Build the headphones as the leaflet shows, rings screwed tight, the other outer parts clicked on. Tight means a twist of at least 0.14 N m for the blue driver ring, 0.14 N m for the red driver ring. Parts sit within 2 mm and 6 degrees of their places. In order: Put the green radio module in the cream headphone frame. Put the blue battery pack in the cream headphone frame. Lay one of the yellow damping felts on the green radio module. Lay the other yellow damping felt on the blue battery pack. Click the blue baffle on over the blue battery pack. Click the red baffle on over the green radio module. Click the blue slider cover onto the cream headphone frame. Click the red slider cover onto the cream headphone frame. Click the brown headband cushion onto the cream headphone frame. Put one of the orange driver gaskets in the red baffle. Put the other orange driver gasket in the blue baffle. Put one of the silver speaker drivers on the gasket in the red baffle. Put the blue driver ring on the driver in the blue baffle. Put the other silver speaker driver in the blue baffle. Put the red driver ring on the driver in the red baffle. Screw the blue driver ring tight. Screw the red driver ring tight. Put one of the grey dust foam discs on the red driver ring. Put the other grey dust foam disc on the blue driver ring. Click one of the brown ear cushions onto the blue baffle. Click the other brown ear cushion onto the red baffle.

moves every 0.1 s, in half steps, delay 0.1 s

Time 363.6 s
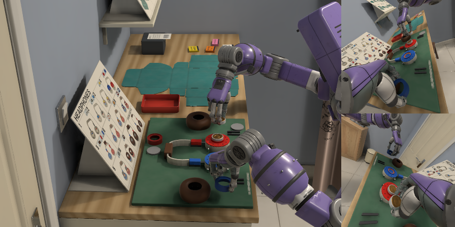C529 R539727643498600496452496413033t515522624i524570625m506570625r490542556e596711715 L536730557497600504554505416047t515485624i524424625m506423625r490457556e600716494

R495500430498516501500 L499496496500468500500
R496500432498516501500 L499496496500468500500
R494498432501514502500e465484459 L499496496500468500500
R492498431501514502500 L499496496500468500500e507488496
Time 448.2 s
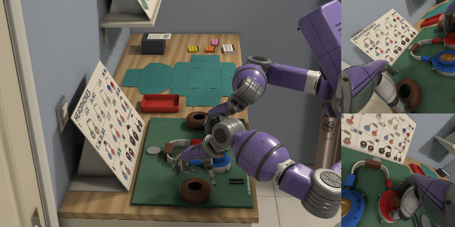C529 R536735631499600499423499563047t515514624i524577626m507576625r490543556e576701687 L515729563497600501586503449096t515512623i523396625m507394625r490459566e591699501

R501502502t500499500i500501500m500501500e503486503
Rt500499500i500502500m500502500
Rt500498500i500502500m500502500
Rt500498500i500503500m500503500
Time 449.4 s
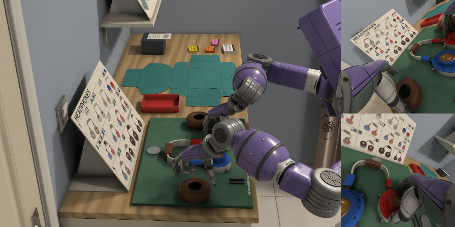C529 R536735631499600499422500563065t515507624i524587626m507586625r490540565e576699687 L515729563497600501586503449096t515512623i523396625m507394625r490459566e591698501

R500498500500466500500
R500498500500460500500
R500504500500460500500e517502532
R498500501500462500500
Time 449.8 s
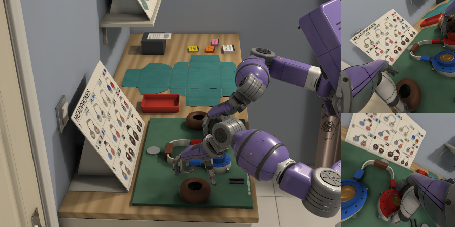C529 R536735631499600499410499544064t515507624i524587626m507586625r490540566e579695692 L515729563497600501586503449096t515512623i523396625m507394625r490459566e591698501

R500498500500460500500
R502498499500460500500
R502498499500460500500
R500500500500460500500
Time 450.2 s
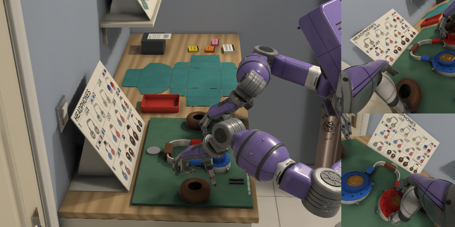C529 R536735631499600500401499517064t515507624i524587626m507586625r490540566e583696698 L515729563497600501586503449096t515512623i523396625m507394625r490459566e591698501

R500500500497462499500
R499500498497460499500
R499500498500462500500
R498500501500462500500
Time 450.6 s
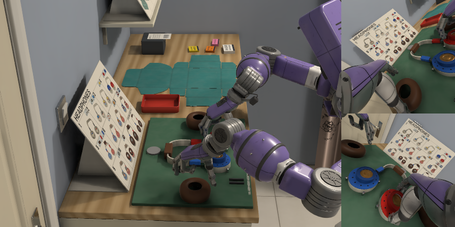C529 R536735631500600499401500488064t515507624i524587626m507586625r490540566e586698704 L515729563497600501586503449096t515512623i523396625m507394625r490459566e591698501

R500500500500460500500e518504523
R500500500498460501500 Le500504500
R500500500498462501500
R499502503500462500500
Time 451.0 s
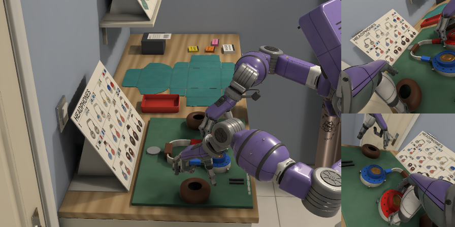C529 R536735630500600499408499460064t515507624i524587626m507586625r490540566e590700708 L515730563497600501586503449096t515512623i523396625m507394625r490459566e591698501

R498496501500462500500
R500500500500462500500e507502508
R500498500500460500500
R500498500500460500500
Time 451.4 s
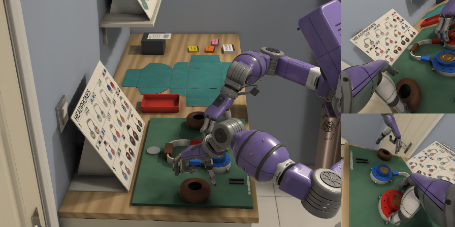C529 R536735631500600499422499437064t515507624i524587626m507586625r490540566e591702710 L515730563497600501586503449096t515512623i523396625m507394625r490459566e591699501

R499498498500460500500
R499502498500462500500
R500502500499462498500
R500500500499460498500
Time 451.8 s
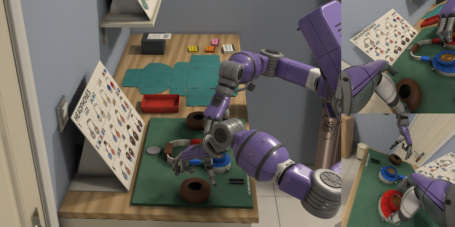C529 R536735630500600499443500418064t515507624i524587626m507586625r490540566e591704710 L515729563497600501586503449096t515512623i523396625m507394625r490459566e590699501

R500500500500460500500
R502500499500460500500
R501500497500460500500
R499500498500462500500e485502482
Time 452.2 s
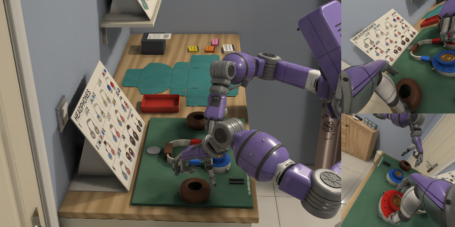C529 R536735630501600499469499405064t515507624i524587626m507586625r490540566e588706708 L515729563497600501586503449096t515512623i523396625m507394625r490459566e590699501

R497500499500462500500
R498500501500462500500
R500502500500460500500
R500500500500460500500
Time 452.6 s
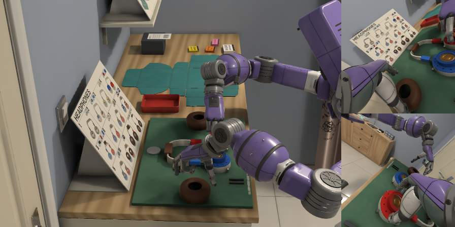C529 R536735630501600499497499400064t515507624i524587626m507586625r490540566e585707703 L515729563497600501586503449096t515512623i523396625m507394625r490459566e590699501

R500500500502462499500
R500500500502462499500
R499500498500466500500
hold
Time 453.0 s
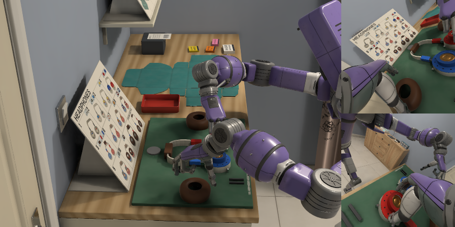C529 R536735630501600500524499403064t515507624i524587626m507586625r490540566e581708697 L515729563497600501586503449096t515512623i523396625m507394625r490459566e590699501

hold
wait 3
Rt500505500i500497499m499496500
Rm499495500
Rt500505500i500496500
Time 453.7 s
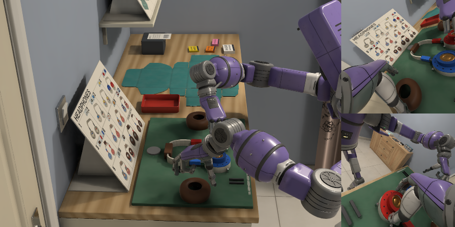C529 R536735630501600500529499404063t515508624i524586626m507586625r490540566e580708695 L515729563497600501586503449096t515512623i523396625m507394625r490459566e590699501

Rt500505500i500494500m500495500
Rt500504500m500495500
Rt500499500i500495500
Rt500499500i500495500m500496500
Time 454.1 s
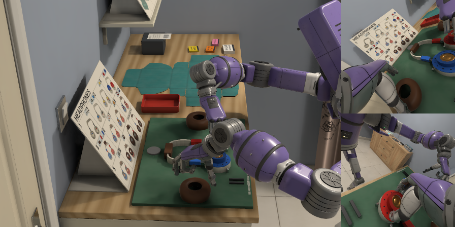C529 R536735630501600500529499404051t515513624i524580625m506579625r490540566e580708695 L515729563497600501586503449096t515512623i523396625m507394625r490459566e590699501

Ri500495500m500501500
Rt500502500i499500500m501500500
R501502502t500509500i499498500m500497500r500500499
R501504502t501515499i499495499m500494499r500500497
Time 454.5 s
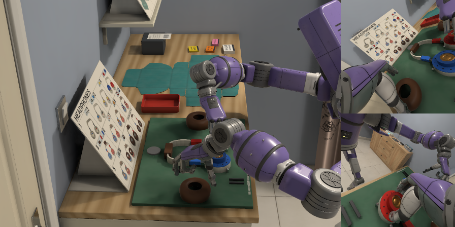C529 R536735630501600500529499404051t515512624i524577625m506578625r490540566e580708695 L515729563497600501586503449096t515512623i523396625m507394625r490459566e590699501

Rt501516498i500492499m500492498
R500504500r500500497
Rt501516498i499490499m500491498r500500497
hold
Ri499491499r500500497
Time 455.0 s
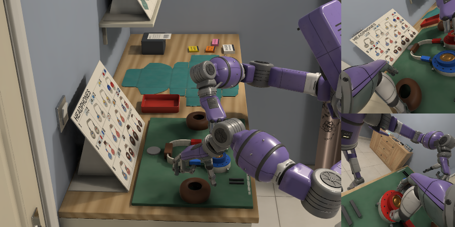C529 R536735630501600500529499404047t515514624i524576625m507577625r490540562e580708695 L515729563497600501586503449096t515512623i523396625m507394625r490459566e590699501

hold
Rr500501497
R500502500500504500500
R500502500500518500500
R500502500500530500500r500501498
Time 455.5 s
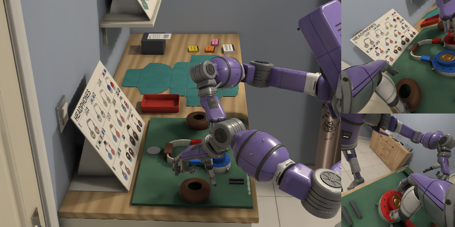C529 R536735630501600500528499404047t515514624i524576625m506576625r490541558e580708695 L515729563497600501586503449096t515512623i523396625m507394625r490459566e590699501

R499502503500538500500
R499504503500538500500
R499504503500538500500r499502499
R499502503500538500500
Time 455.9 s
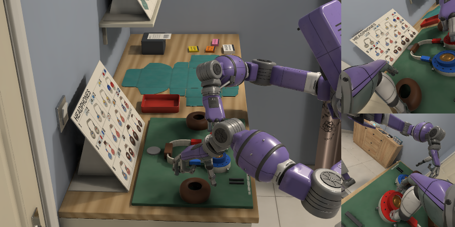C529 R536735630501600499504499400047t514514624i524576625m507577625r490542556e583709701 L515729563497600501586503449096t515512623i523396625m507394625r490459566e591699501

R499502503500538500500
R499502503500538500500
R499504503500536500500
R499504503500536500500
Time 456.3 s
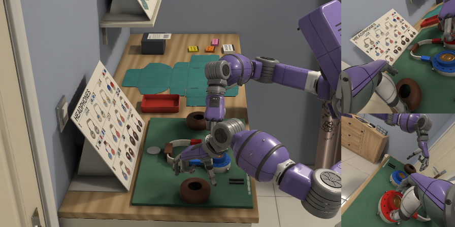C529 R536735630501600499477499403047t514514624i524576625m507577625r489544555e587709705 L515729563497600501586503449096t515512623i523396625m507394625r490459566e590699501

R499502504500538500500
R499502504502538499500
R499504504502538499500
R499504504500538500500
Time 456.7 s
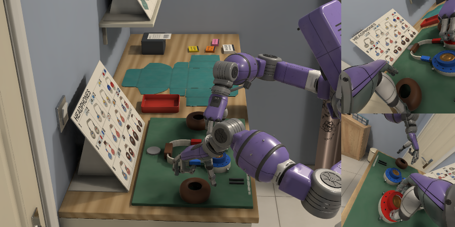C529 R536735630501600499453499412047t515514625i524576625m507577625r489544555e589707708 L515729563497600501586503449096t515512623i523396625m507394625r490459566e590699501

R499502504500538500500
R501502504500538500500
R501504504502538499500
R501504504502538499500
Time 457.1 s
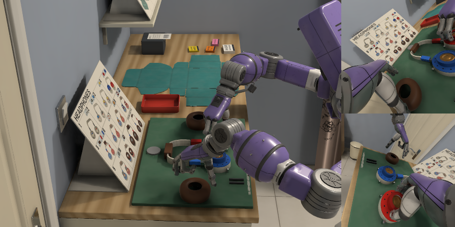C529 R536735630500600498431499428047t515514625i524576625m507577625r489544555e591706710 L515729563497600501586503449096t515512623i523396625m507394625r490459566e590699501

R501504504502538499500
R501504504500538500500
R502504506500538500500
R501504504502538499500
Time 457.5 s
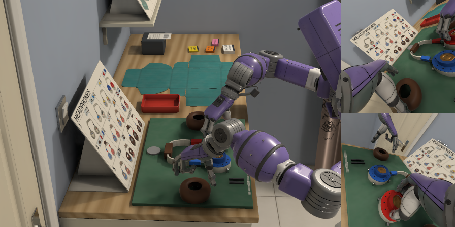C529 R536735630500600498414499448047t515515625i524576625m507577625r489544555e590704709 L515729563497600501586503449096t515512623i523396625m507394625r490459566e590699501

R501504504502538499500
R501504504502538499500
R501504504502538499500
R501502504502538499500
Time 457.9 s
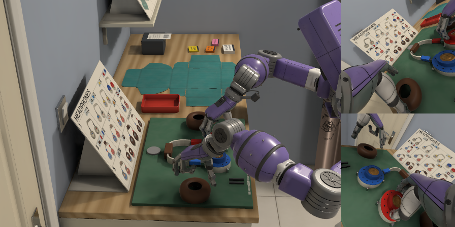C529 R536735630499600498404499473047t515515625i524577626m507577625r489544555e588703707 L515729563497600501586503449096t515512623i523396625m507394625r490459566e590699501

R501504504502538499500
R503504503501538497500
R504504505501538497500
R503504503502538499500
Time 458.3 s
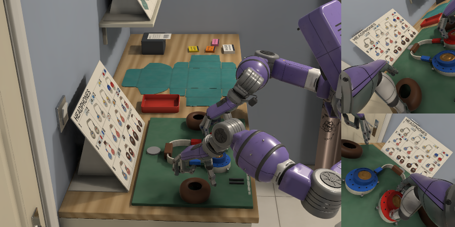C529 R536735630499600499400499499047t516515625i524577626m507577625r489544555e585702702 L515729563497600501586503449096t515512623i523396625m507394625r490459566e590699501

R503504503502538499500
R503502503502538499500
R503504503502538499500
R503504503502538499500
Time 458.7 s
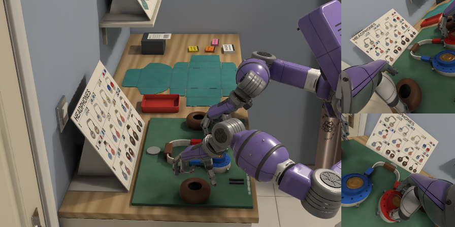C529 R536735630499600499403499526047t516515625i524577626m507577625r489544555e581701697 L515729563497600501586503449096t515512623i523396625m507394625r490459566e590699501

R503504503501538497500
R503502503501538497500
R503504503502538499500
R503504503502532499500
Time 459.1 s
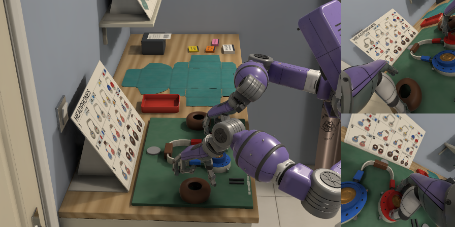C529 R536735631499600499414500551047t516515625i524577626m507577625r489544555e578700690 L515730563497600501586503449096t515512623i523396625m507394625r490459566e590699501

hold
R503504503501506497500
hold
Rt498515497
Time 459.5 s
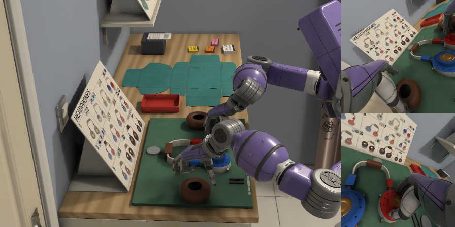C529 R536735631499600499422499563047t517515625i524577626m507577625r489544555e576700687 L515729563497600501586503449096t515512623i523396625m507394625r490459566e590699501

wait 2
R501500502500500500500t499509499i499494499m500495499
R503500501t500502500i500499500m500499500e501494502
R505502503t500499500i500501500m500501500 Le500500500
Rt500499500i500502500m500502500
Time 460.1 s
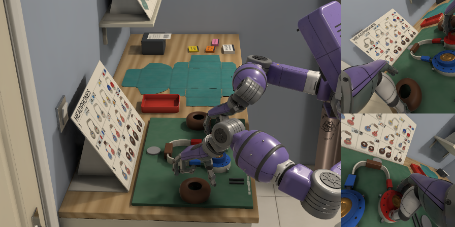C529 R536735631498600499422499563048t517514624i524577626m507577625r489544555e576700687 L515730563498600501586503449096t515512623i523396625m507394625r490459566e590699501

Rt500498500i500502500m500502500
Rt500497500i500502500m500502500
Rt499493500i499508500m500507500r500499503
Rt499495500r500499505
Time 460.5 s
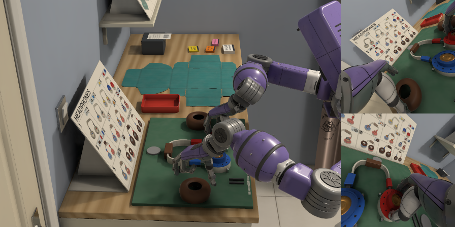C529 R537736631499600499422500563054t517511624i525581626m507580625r489544555e576699687 L515729563497600501586503449096t515512623i523396625m507394625r490459566e590699501

Ri499505500
Rt499499500r501499505
Rr501499505
Rm499501500e502488499
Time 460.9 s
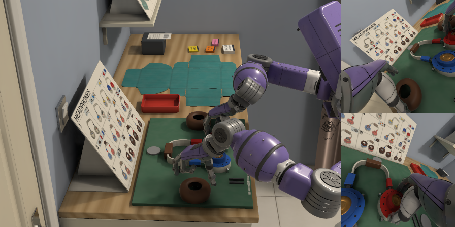C529 R536735631499600499422500563064t516507624i524587626m507586625r490542561e576699687 L515729563497600501586503449096t515512623i523396625m507394625r490459566e590699501

R500498500500494500500r500499504e504478507
R498498501500480500500r500499502e513472519
R500502500502468499500
R500496500500462500500e517490532
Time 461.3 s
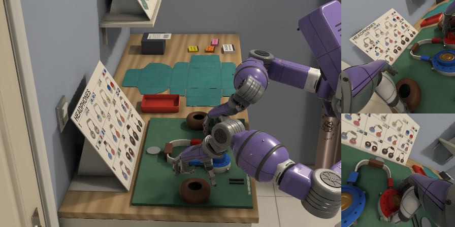C529 R536735631499600499417499555065t515507624i524587626m506587625r490541566e577696689 L515729563497600501586503449096t515512623i523396625m507394625r490459566e591699501

R500504500499460498500
R500500500500460500500
R500500500500460500500
R500498500498462501500
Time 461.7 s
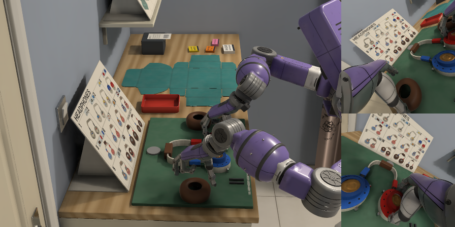C529 R536735631499600500404499530065t515507624i524587626m506587625r490541566e581695695 L515730563497600501586503449096t515512623i523396625m507394625r490459566e591698501

R501500502498462501500
R500500500500462500500
R500500500500460500500e518502530
R498500501500462500500
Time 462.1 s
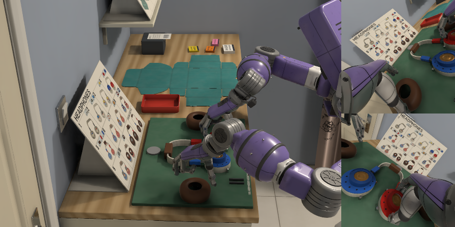C529 R536735631499600500400499502065t515507624i524587626m506587625r490541566e585697702 L515729563497600501586503449096t515512623i523396625m507394625r490459566e591698501

R499500503500462500500
R500500500497460499500
R500500500497460499500
R500500500500462500500
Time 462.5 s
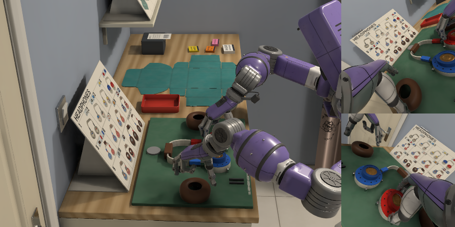C529 R536735631500600499403500474065t515507624i524587626m506587625r490541566e588699707 L515729563497600501586503449096t515512623i523396625m507394625r490459566e591698501

R500500500500462500500
R500500500500462500500
R498500501500460500500
R498500501500460500500
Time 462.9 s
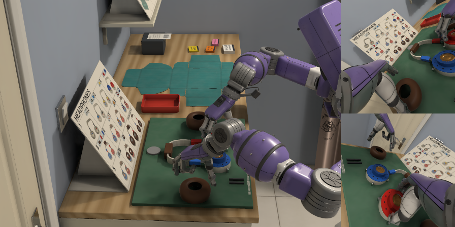C529 R536735631500600499414500448065t515507624i524587626m506587625r490541566e591701710 L515729563497600501586503449096t515512623i523396625m507394625r490459566e591698501

R500500500498460501500e506502506
R500500500498460501500
R500500500500462500500
R500502500500462500500
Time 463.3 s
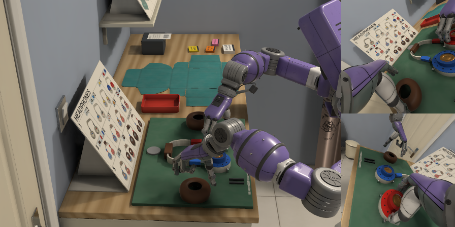C529 R536735631500600499433499426065t515507624i524587626m506587625r490541566e592702711 L515729563497600501586503449096t515512623i523396625m507394625r490459566e591698501

R500500500500460500500
R500500500500460500500
R499500498500460500500
R499500498500462500500
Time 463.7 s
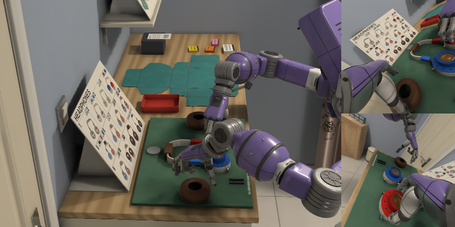C529 R536735631500600499456499410065t515507624i524587626m506587625r490541566e590705709 L515729563497600501586503449096t515512623i523396625m507394625r490459566e591698501

R500502500502462499500
R500500500502462499500
R500500500500462500500
R500500500500462500500
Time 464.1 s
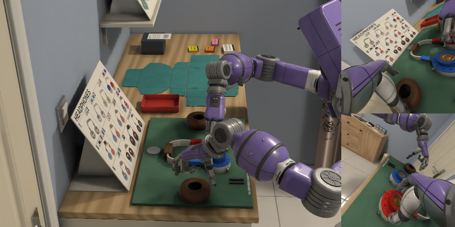C529 R536735630501600499483500402065t515507624i524587626m506587625r490541566e587707706 L515729563497600501586503449096t515512623i523396625m507394625r490459566e591698501

R500500500500460500500
R500500500500460500500
R499502498500460500500e480496471
R499500498502462499500
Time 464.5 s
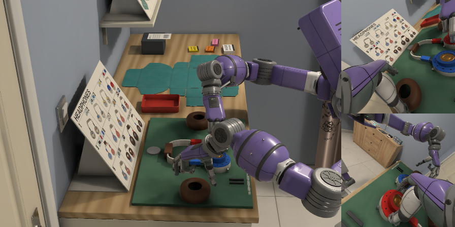C529 R536735631501600499511499401065t515507624i524587626m506587625r490541566e583709701 L515729563497600501586503449096t515512623i523396625m507394625r490459566e591698501

R500500500502468499500
R500500500500482500500
hold
hold
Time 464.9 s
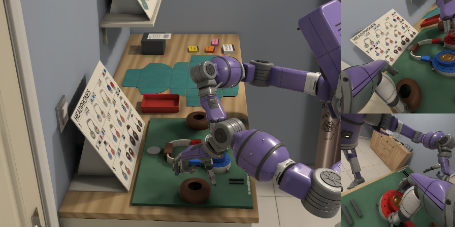C529 R536735630501600499530499404065t515507624i524587626m506587625r490541566e580708696 L515729563497600501586503449096t515512623i523396625m507394625r490459566e591698501

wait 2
Rt500505500i500497500m500496500
Ri500496500m500495500
Rt500505500
Rt500504500i500496500m500495500
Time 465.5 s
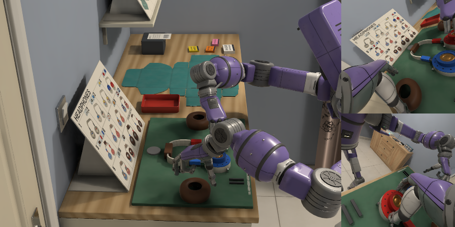C529 R536735630501600500529499404059t515510624i524585626m506584625r490541566e580708696 L515729563497600501586503449096t515512623i523396625m507394625r490459566e591698501

Rt500504500i500495500m500495500
Rt500504500m500495500
Rt500504500i500495500m500499500
Rt500499500i500495500m500501500
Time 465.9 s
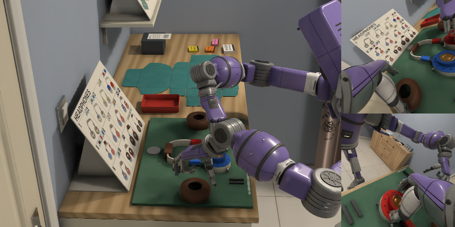C529 R536735630501600500529499404050t515514624i523579626m506579625r490541566e580708696 L515729563497600501586503449096t515512623i523396625m507394625r490459566e591698501

R500502500i500498500
R500504500t500505499i500498499m500496499
Rt500512499i500495499m500493499r500500497
R500504500t501517498i499492499m500491499
Rr500500497
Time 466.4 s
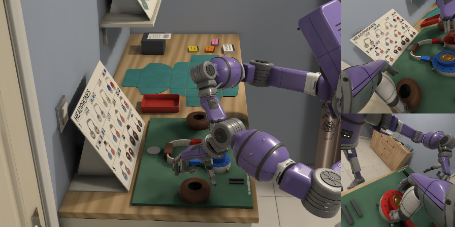C529 R536736630501600500529499404048t515515624i524577625m506578625r490541565e580708696 L515729563497600501586503449096t515512623i523396625m507394625r490459566e591698501

Rt501516498i499491499m500491498r500500497
hold
Rm500492498r500500497
Rt501517498r500500497
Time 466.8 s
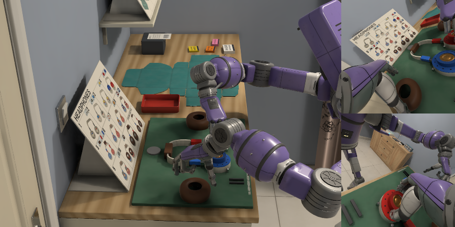C529 R536736630501600499529499404047t515515624i524576625m506577625r490541561e580708696 L515729563497600501586503449096t515512623i523396625m507394625r490459566e591698501

hold
R498502501502506499500r500501497
R498502501502520499500
R498504501500532500500
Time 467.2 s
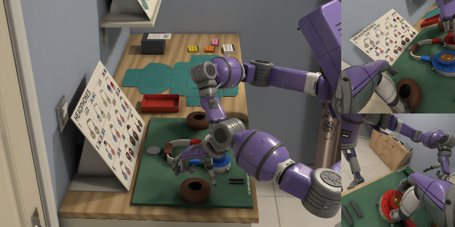C529 R536736630501600500526500404047t515515625i524576625m506577625r490541557e580708696 L515729563497600501586503449096t515512623i523396625m507394625r490459566e591698501

R499504503498536501500t501517497r500501499
R499502503500538500500
R498502501500538500500
R498502501500538500500
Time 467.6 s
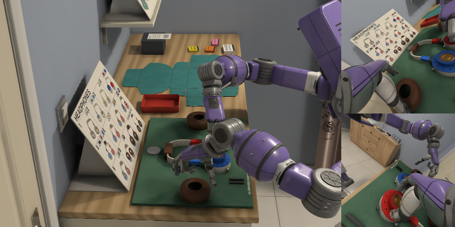C529 R536736630501600500501500400046t515516624i524577625m506578625r490542556e584708701 L515729563497600501586503449096t515512623i523396625m507394625r490459566e591698501

R498502501500538500500
R498502501500538500500
R499502503500538500500
R499502503500538500500
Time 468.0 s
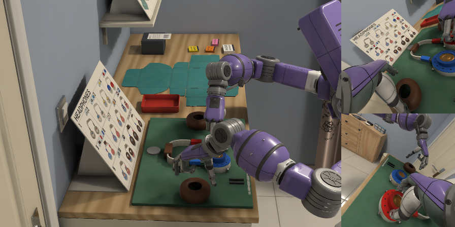C529 R536736630501600500474500403046t516516624i524577625m506578625r490542556e587708706 L515729563497600501586503449096t515512623i523396625m507394625r490459566e591698501

R499502503500538500500
R499502503500538500500
R499504503500538500500
R499502503500536500500
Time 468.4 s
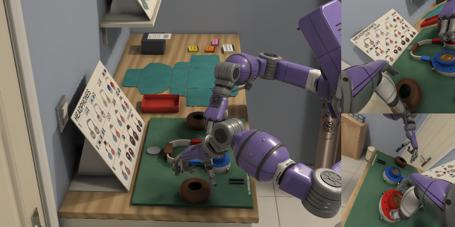C529 R536736630501600499449500414046t516516624i524577625m506578625r490542556e590707709 L515729563497600501586503449096t515512623i523396625m507394625r490459566e591698501

R499502503500536500500
R499502503500538500500
R499504503500538500500
R499504503500538500500
